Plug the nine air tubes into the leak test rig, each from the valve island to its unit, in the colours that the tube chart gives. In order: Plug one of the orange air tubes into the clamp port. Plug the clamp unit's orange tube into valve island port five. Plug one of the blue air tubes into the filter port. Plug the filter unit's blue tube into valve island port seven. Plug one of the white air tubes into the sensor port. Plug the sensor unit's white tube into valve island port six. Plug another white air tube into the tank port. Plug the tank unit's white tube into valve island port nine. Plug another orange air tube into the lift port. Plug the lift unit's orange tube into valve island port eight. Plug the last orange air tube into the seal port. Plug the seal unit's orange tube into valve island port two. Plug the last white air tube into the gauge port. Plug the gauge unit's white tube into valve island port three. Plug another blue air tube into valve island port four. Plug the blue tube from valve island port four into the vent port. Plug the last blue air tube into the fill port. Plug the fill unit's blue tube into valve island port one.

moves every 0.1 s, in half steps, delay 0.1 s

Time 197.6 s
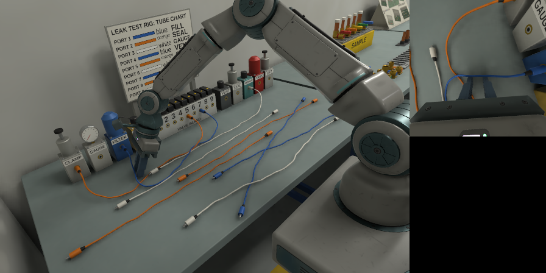C532 R433624409462591481452499588023e528523415

R511500497
R522500503
R530500513
R538500522
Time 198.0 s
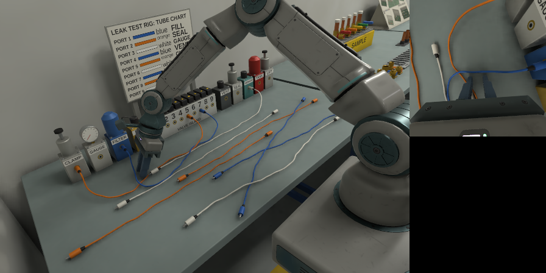C532 R436624409462591481452499588023e530521415

R540500522
R525500514
R507500504
hold
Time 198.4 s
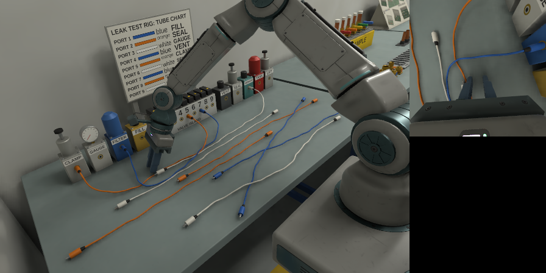C532 R443624413462590481452499588023e535520418

hold
R500486500
R498470500
R500454500e517482496
